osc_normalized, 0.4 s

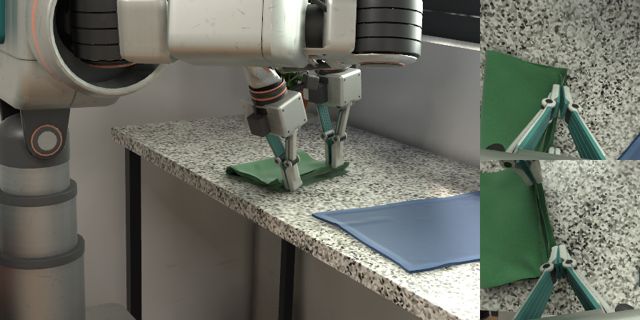R 458 -166 20, 37 8 -93, 21 -98 0, 0. L 588 -119 37, 14 3 -99, 23 -97 0, 2. Camera -355 -1319 443, 50 82 -26, 86 -51 3

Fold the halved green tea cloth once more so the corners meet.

[0.000, 0.000, 0.000, 0.000, 0.000, 0.000, 1.00, 0.009, 0.001, -0.034, 0.000, 0.000, 0.000, 1.00]
